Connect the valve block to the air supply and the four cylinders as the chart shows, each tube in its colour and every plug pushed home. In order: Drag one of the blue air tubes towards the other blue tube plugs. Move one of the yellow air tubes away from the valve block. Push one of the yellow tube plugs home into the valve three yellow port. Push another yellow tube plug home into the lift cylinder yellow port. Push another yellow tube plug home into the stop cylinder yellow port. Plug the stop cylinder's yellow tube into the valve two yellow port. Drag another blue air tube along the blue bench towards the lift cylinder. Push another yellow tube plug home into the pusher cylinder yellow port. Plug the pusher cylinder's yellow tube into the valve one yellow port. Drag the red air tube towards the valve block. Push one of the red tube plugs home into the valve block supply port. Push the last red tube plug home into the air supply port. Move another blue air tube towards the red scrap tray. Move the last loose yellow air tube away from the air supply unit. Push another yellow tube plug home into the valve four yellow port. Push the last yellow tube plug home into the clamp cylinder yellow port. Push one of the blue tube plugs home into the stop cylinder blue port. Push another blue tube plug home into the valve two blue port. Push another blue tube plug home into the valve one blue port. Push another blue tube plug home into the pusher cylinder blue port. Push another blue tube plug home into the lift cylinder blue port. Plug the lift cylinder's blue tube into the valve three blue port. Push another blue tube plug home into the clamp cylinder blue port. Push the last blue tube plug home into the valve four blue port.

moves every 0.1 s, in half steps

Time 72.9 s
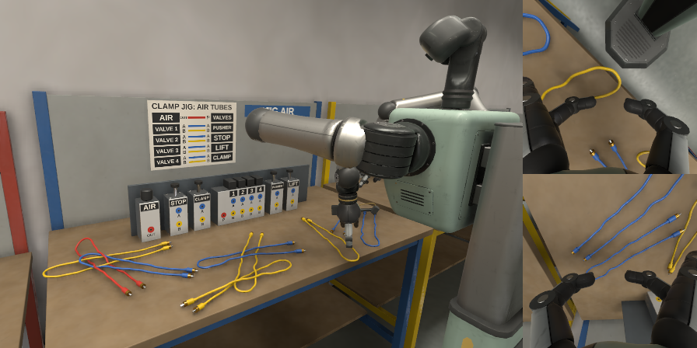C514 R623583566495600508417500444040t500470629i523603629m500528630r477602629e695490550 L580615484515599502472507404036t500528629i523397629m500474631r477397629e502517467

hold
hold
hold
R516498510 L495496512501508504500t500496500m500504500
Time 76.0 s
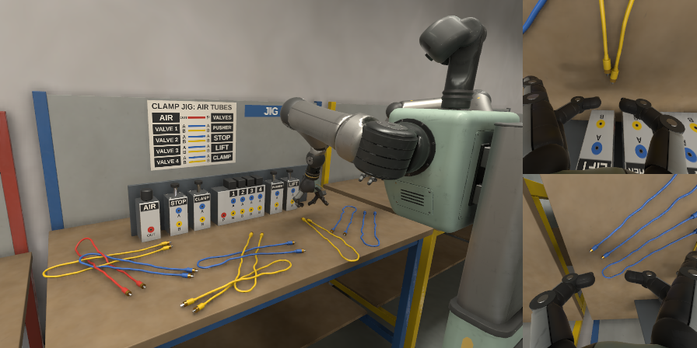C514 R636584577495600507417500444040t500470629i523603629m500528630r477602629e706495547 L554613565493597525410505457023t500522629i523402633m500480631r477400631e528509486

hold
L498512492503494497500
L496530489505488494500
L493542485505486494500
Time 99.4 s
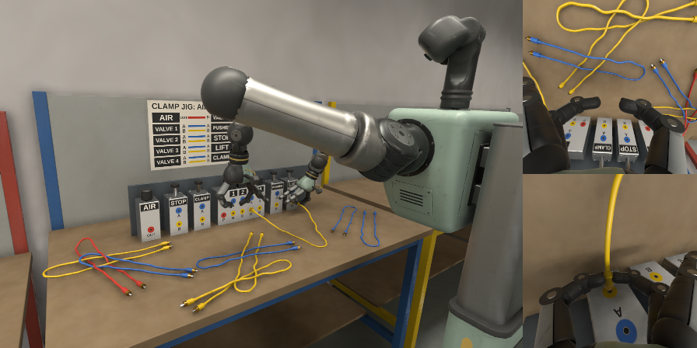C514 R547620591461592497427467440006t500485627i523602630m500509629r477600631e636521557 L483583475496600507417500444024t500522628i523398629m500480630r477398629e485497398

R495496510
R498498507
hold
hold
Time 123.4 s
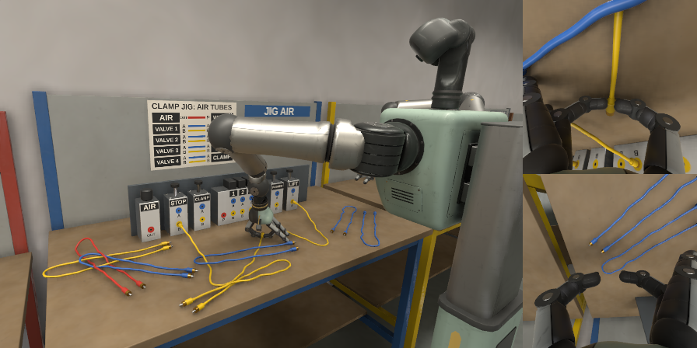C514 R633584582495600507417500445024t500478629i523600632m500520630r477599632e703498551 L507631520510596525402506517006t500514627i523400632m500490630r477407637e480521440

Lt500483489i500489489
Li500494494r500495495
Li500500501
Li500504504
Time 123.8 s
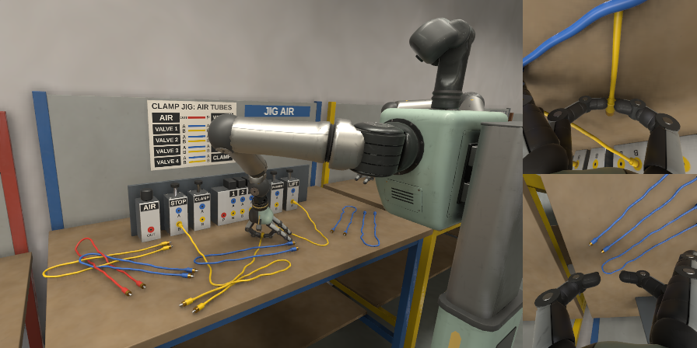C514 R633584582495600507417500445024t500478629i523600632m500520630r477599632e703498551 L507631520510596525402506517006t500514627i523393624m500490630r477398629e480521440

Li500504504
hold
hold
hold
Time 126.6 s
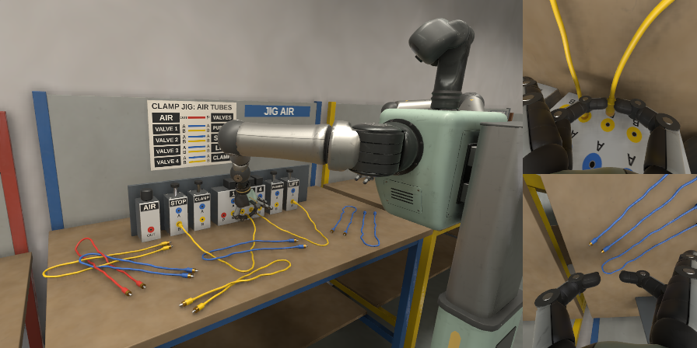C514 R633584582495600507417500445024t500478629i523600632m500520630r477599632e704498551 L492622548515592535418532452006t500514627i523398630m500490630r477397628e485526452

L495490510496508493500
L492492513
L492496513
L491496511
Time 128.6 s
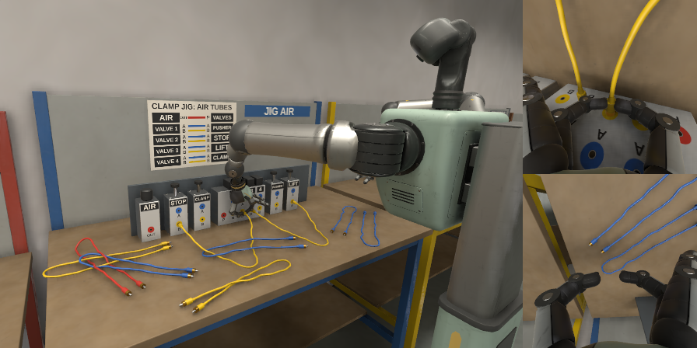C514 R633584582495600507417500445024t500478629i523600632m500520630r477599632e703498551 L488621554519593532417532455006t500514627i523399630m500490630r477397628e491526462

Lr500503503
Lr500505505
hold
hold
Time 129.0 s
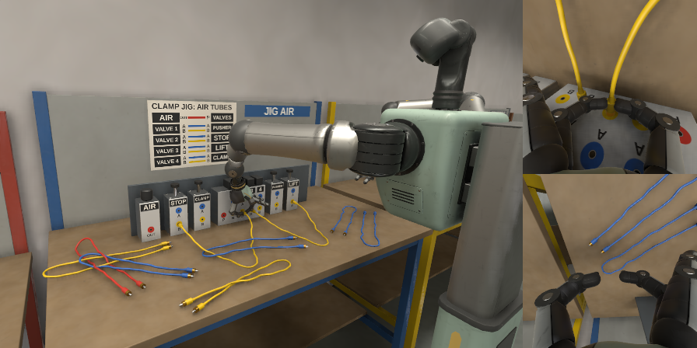C514 R633584582495600507417500445024t500478629i523600632m500520630r477599632e703498551 L488621554519593532417532455006t500514627i523399630m500490630r477398630e491526462

hold
hold
hold
hold
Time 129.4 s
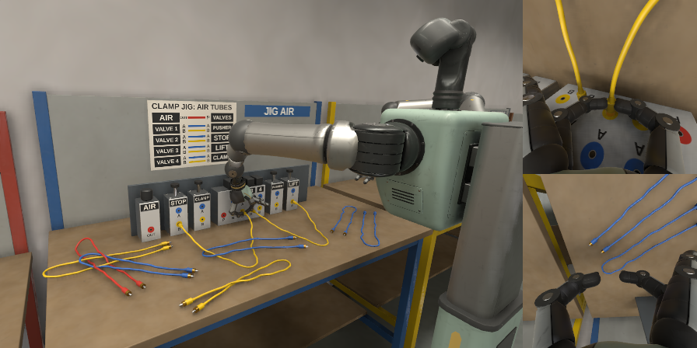C514 R633584582495600507417500445024t500478629i523600632m500520630r477599632e703498551 L488621554519593532417532455006t500514627i523399630m500490630r477399630e491526462

hold
hold
hold
hold
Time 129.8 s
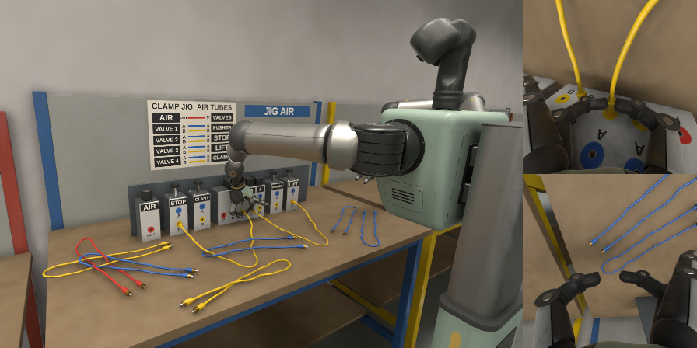C514 R633584582495600507417500445024t500478629i523600632m500520630r477599632e703498551 L488621554519593532417532455006t500514627i523399630m500490630r477399630e491526462

hold
hold
hold
hold
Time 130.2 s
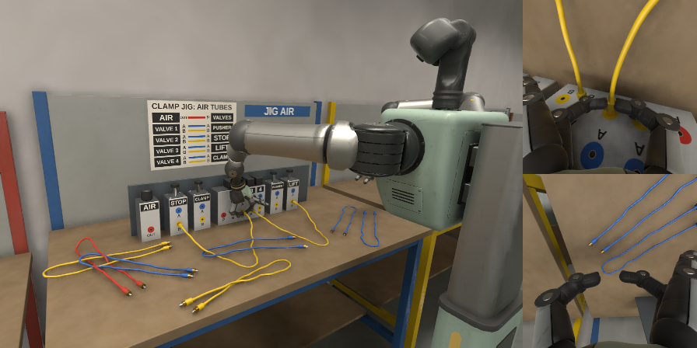C514 R633584582495600507417500445024t500478629i523600632m500520630r477599632e703498551 L488621554519593532417532455006t500514627i523399630m500490630r477399630e491526462

hold
hold
hold
hold
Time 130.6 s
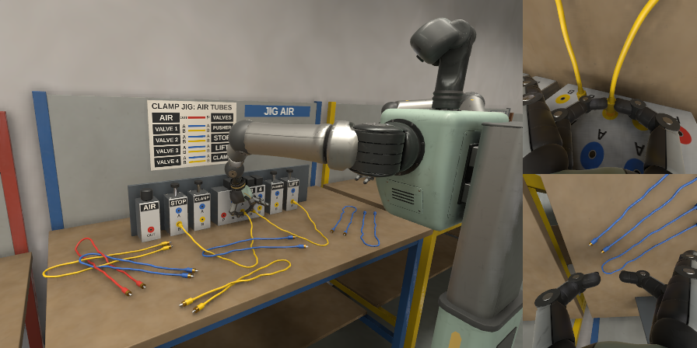C514 R633584582495600508417500445024t500478629i523600632m500520630r477599632e703498551 L488621554519593532417532455006t500514627i523399630m500490630r477399630e491526462

hold
hold
hold
hold
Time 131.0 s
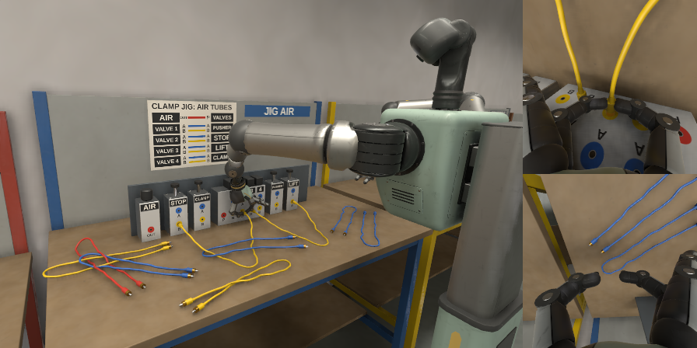C514 R633584582495600507417500445024t500478629i523600632m500520630r477599632e703498551 L488621554519593532417532455006t500514627i523399630m500490630r477399630e491526462

hold
hold
hold
hold
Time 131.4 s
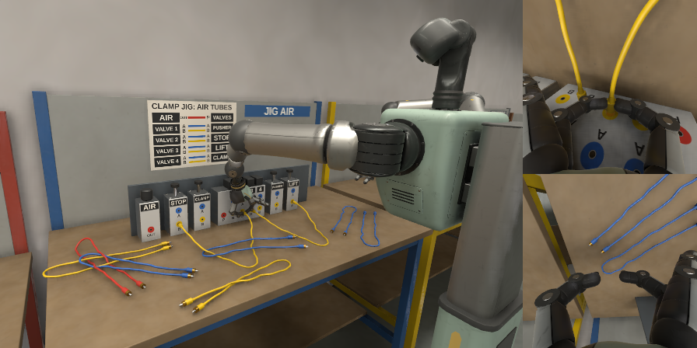C514 R633584582495600507417500445024t500478629i523600632m500520630r477599632e703498551 L488621554519593532417532455006t500514627i523399630m500490630r477399631e491526462

hold
hold
hold
hold
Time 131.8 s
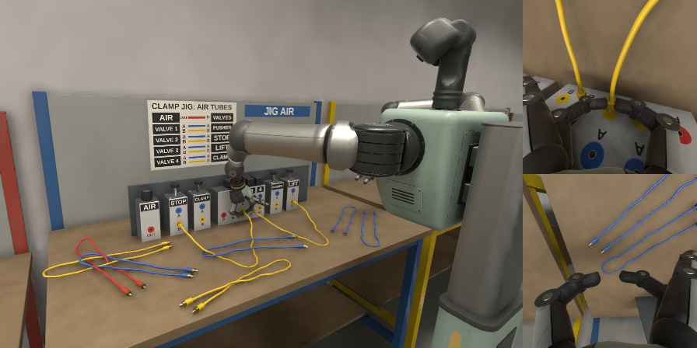C514 R633584582495600507417500445024t500478629i523600632m500520630r477599632e703498551 L488621554519593532417532455006t500514627i523399630m500490630r477399631e491526462

hold
hold
hold
hold
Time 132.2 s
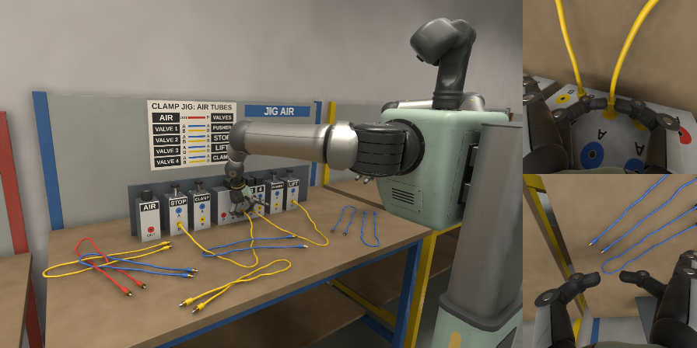C514 R633584582495600507417500445024t500478629i523600632m500520630r477599632e703498551 L488621554519593532417532455006t500514627i523399630m500490630r477399631e491526462

hold
hold
hold
hold
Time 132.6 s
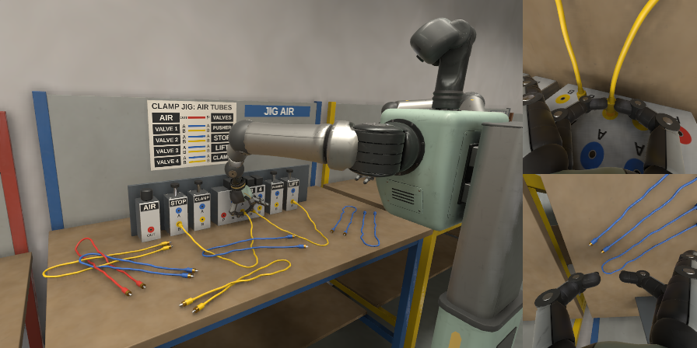C514 R633584582495600507417500445024t500478629i523600632m500520630r477599632e703498551 L488621554519593532417532455006t500514627i523399630m500490630r477399631e491526462

hold
hold
hold
hold
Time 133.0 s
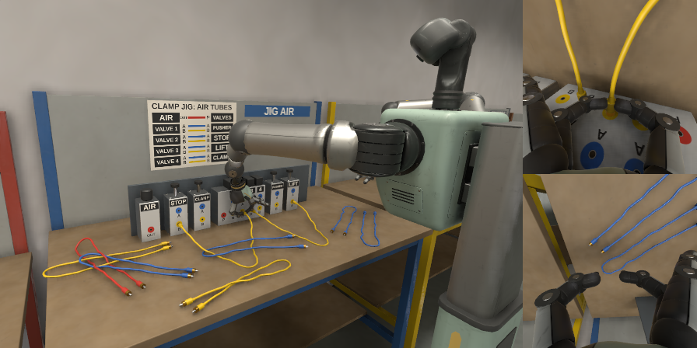C514 R633584582495600507417500445024t500478629i523600632m500520630r477599632e703498551 L488621554519593532417532455006t500514627i523399630m500490630r477399631e491526462

hold
hold
hold
hold
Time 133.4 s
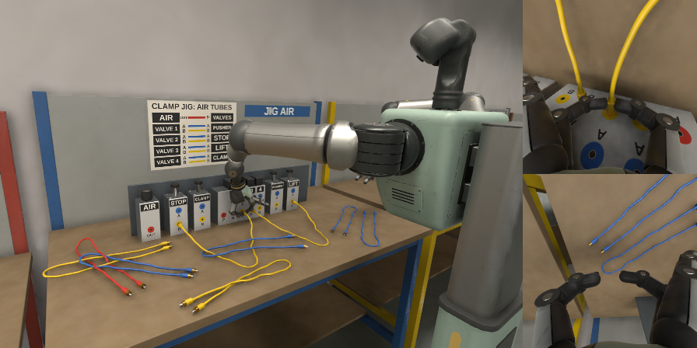C514 R633584582495600507417500445024t500478629i523600632m500520630r477599632e703498551 L488621554519593532417532455006t500514627i523399630m500490630r477399631e491526462

hold
hold
hold
hold
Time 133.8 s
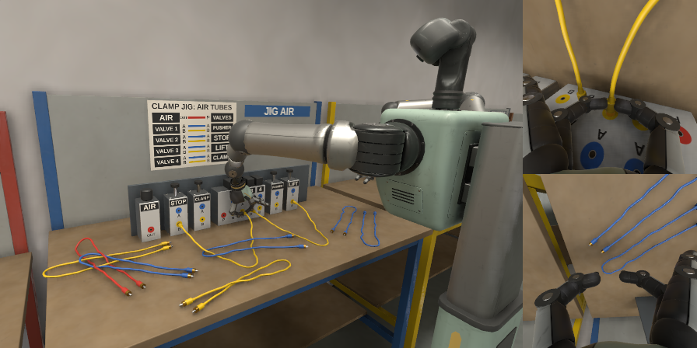C514 R633584582495600507417500445024t500478629i523600632m500520630r477599632e703498551 L488621554519593532417532455006t500514627i523399630m500490630r477399631e491526462

hold
hold
hold
hold
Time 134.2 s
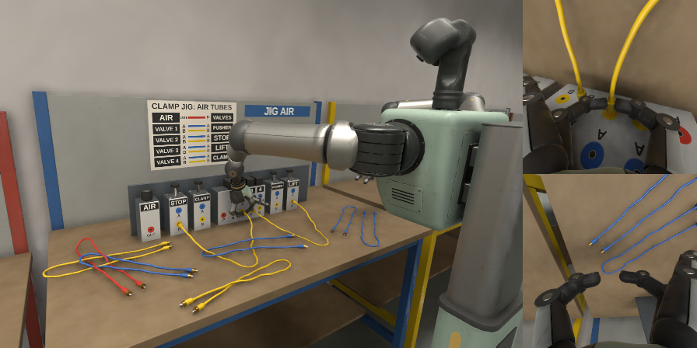C514 R633584582495600507417500445024t500478629i523600632m500520630r477599632e703498551 L488621554519593532417532455006t500514627i523399630m500490630r477399631e491526462

hold
hold
hold
hold
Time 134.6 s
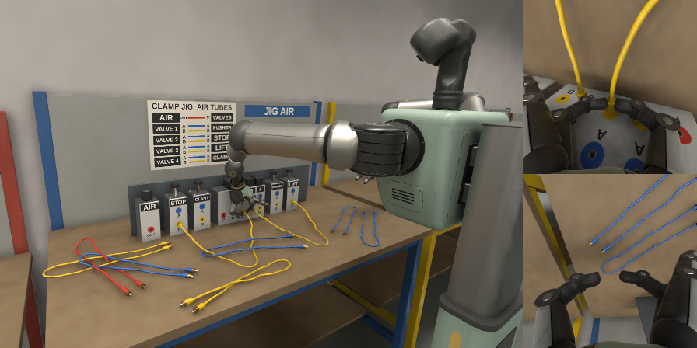C514 R633584582495600507417500445024t500478629i523600632m500520630r477599632e703498551 L488621554519593532417532455006t500514627i523399630m500490630r477399631e491526462

hold
hold
hold
hold
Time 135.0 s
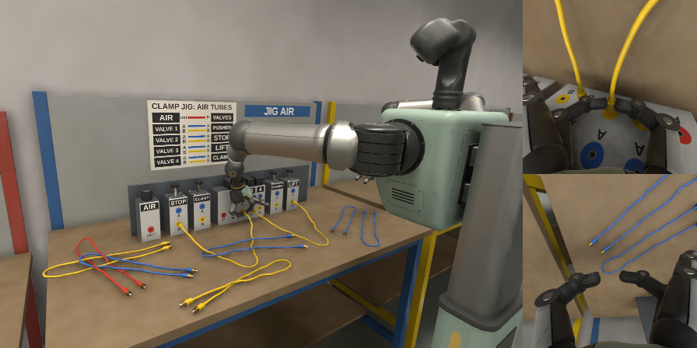C514 R633584582495600507417500445024t500478629i523600632m500520630r477599632e703498551 L488621554519593532417532455006t500514627i523399630m500490630r477399631e491526462

hold
hold
hold
Lm500526480r500499499
L496498508t500492496i500499499m500514492
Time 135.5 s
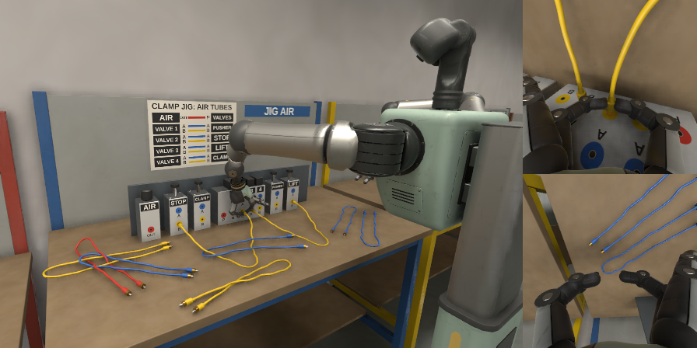C514 R633584582495600507417500445024t500478629i523600632m500520630r477599632e703498551 L488621554519593532417532455006t500514627i523399630m500490630r477399630e491526462

L495498506t500501500i500499500m500501500r500501500
L497498505m500501500r500500501
L497498503t500501500m500500499r500501501
L498498501t500501500i500500501m500500499r500497498
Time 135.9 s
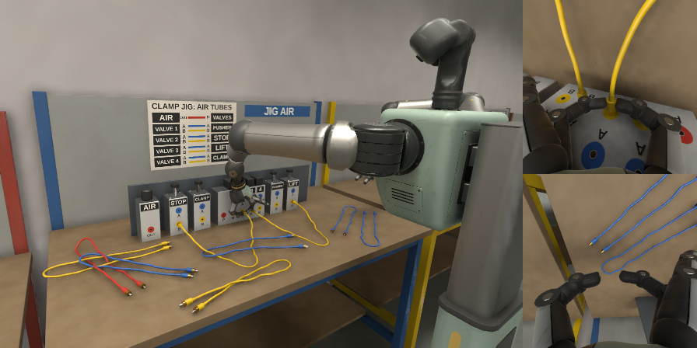C514 R633584582495600507417500445024t500478629i523600632m500520630r477599632e703498551 L488621555519593532417532455009t500516628i523399630m500489630r477399630e491526462

Lt500501500i500502502m500499500
Lt500505500i500501501m500495500r500501501
L499494498t500508501i500499500m500490500r500501500
L499482490t500509501i500497497r500499499
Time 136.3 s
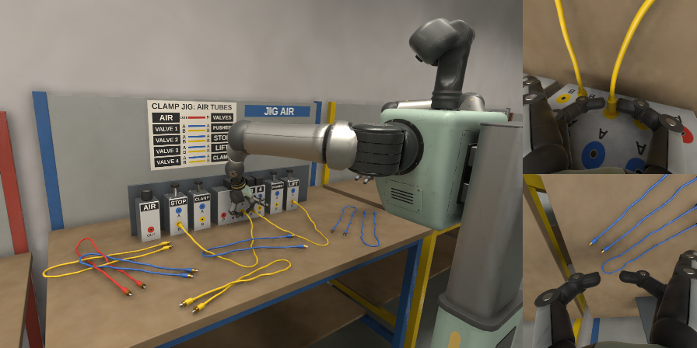C514 R633584582495600507417500445024t500478629i523600632m500520630r477599632e704498551 L488621555519593532416532456017t500520628i523401633m500485630r477398630e490526462

L497470478t500504501m500495500r500499499
L489458451498502501500t500500501r500496496
L478454425497504503500r500498498e469462441
L466464406495504506500r500498498e467462429
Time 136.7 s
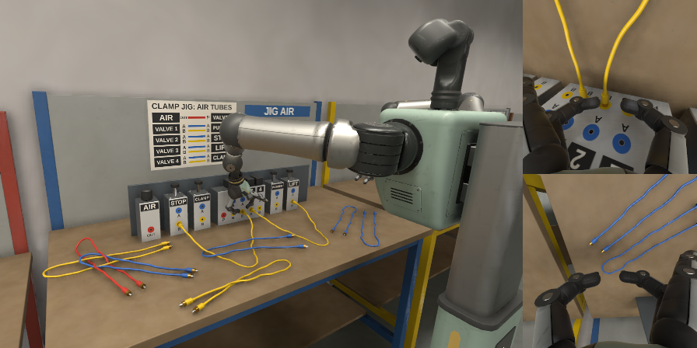C514 R633584582495600507417500445024t500478629i523600632m500520630r477599632e704498551 L486613545517594531415530456026t500523629i523398629m500479630r477399631e485519452

L459480398495506506500r500497498
L453488391496508508500t500499500
L452492389494508508500r500498498
L454494393494508508500
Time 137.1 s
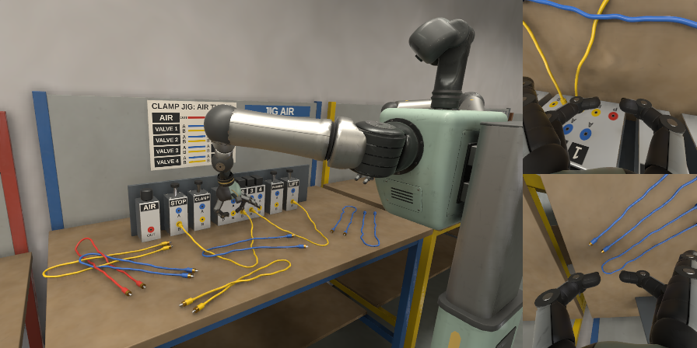C514 R633584582495600507417500445024t500478629i523600632m500520630r477599632e704498551 L476610522513595527412524459025t500522629i523398629m500479630r477397629e479515432

L454498393496508508500
L453506391496506508500e494496427
L454510393494506508500e497498432
L455510399494508508500e500502433
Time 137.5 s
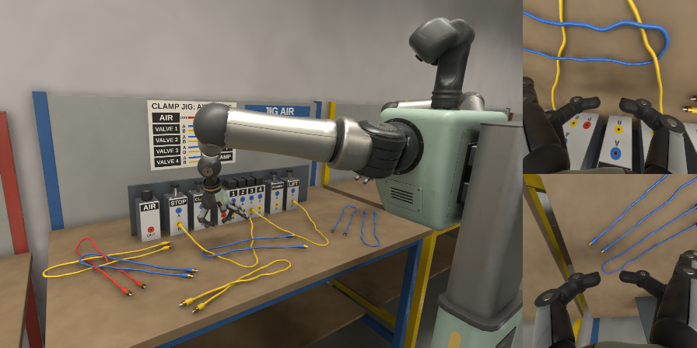C514 R633584582495600507417500445024t500478629i523600632m500520630r477599632e704498551 L465611499509597524408517464025t500522629i523398629m500479630r477397629e477514414

L460512406495506506500e502504434
L466516418495506506500
L473520435497504505500
L484524461497502505500e500522481
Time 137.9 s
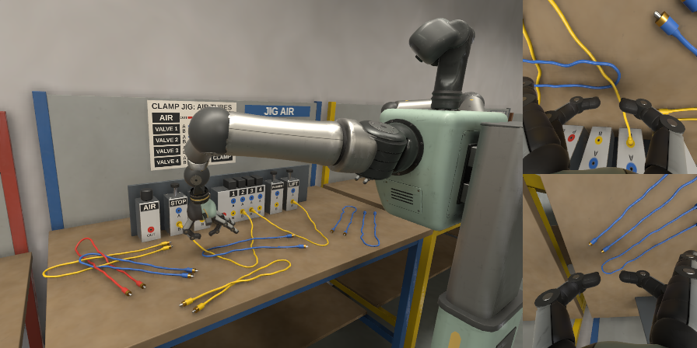C514 R633584582495600507417500445024t500478629i523600632m500520630r477599632e703498551 L457614482506598521406513467025t500522629i523398629m500479630r477397629e478516401

L495526483499502503500
L501516496
hold
L503498501501500502500
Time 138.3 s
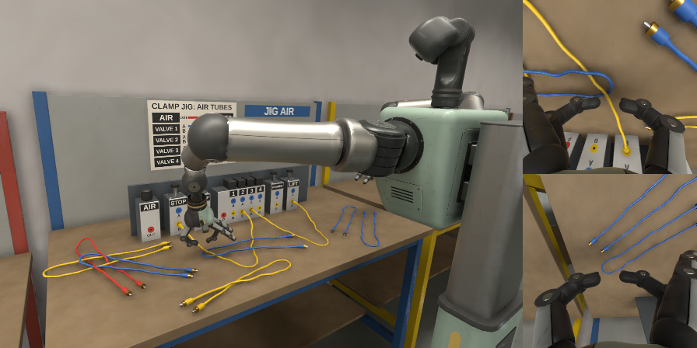C514 R633584582495600507417500445024t500478629i523600632m500520630r477599632e703497551 L456618479505598520406512468025t500522629i523398629m500479630r477397629e478519400

L502498499
hold
hold
L501510496494500502500
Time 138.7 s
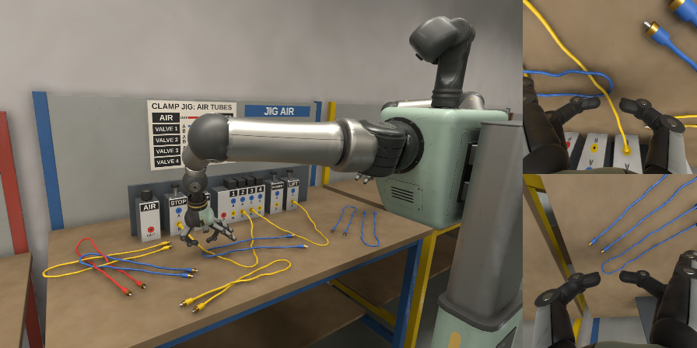C514 R633584582495600507417500445024t500478629i523600632m500520630r477599632e703497551 L456618479505598521406511468025t500522629i523398629m500479630r477397629e478519400

L500522494491500505500
L500528494493500504500
L500530494496500501500
L501528496498500501500
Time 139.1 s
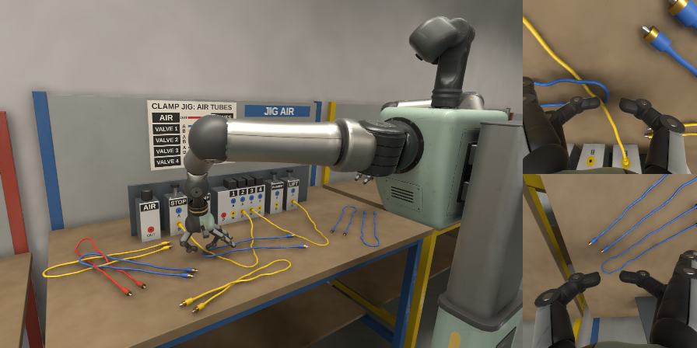C514 R633584582495600507417500445024t500478629i523600632m500520630r477599632e703497551 L456624478503599516406508468025t500522629i523398629m500479630r477397629e477520404

L501522497
L501518497
L502512499
L502506499
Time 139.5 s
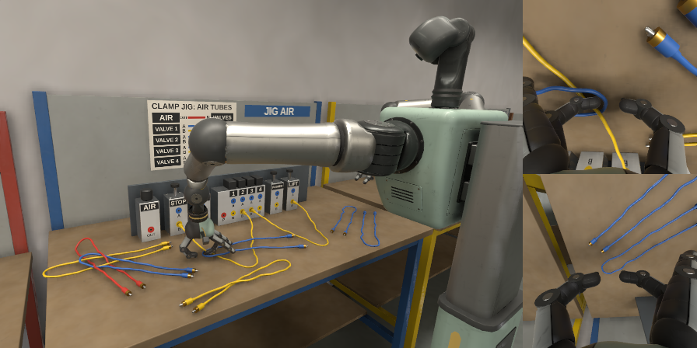C514 R633584582495600507417500445024t500478629i523600632m500520630r477599632e703497551 L456629478502599515406507468025t500522629i523398629m500479630r477397629e477522405

hold
L494500495
L486504494
L485506492
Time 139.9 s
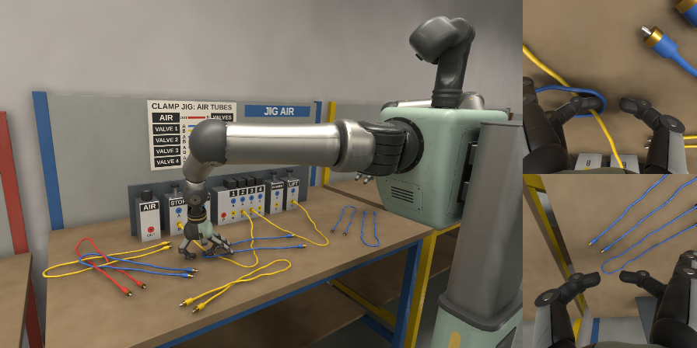C514 R633584582495600507417500445024t500478629i523600632m500520630r477599632e703497551 L454630478502599515406507468025t500522629i523398629m500479630r477397629e477522405

L490506495
hold
hold
Lt500501502m500501501
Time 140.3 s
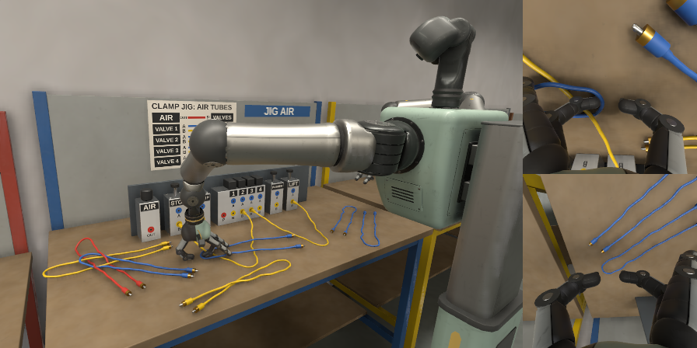C514 R633584582495600507417500445024t500478629i523600632m500520630r477599632e703497551 L453631477502599515406507468023t500521628i523398629m500479630r477397629e477522406

Lt500502502
Lt500501502
Lt500498501m500504500
L499504498t500496501m500505500
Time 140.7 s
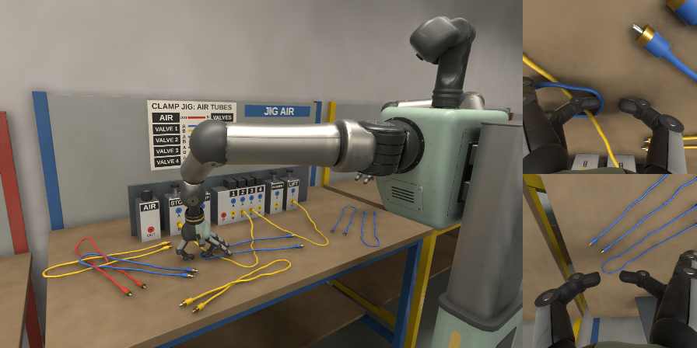C514 R633584582495600507417500445024t500478629i523600632m500520630r477599632e703497551 L453630477502599515406507468023t500521628i523398629m500479631r477397629e477522406

Lm500505500
Lm500505500
Lt500498501m500505500
Lt500498501m500505500
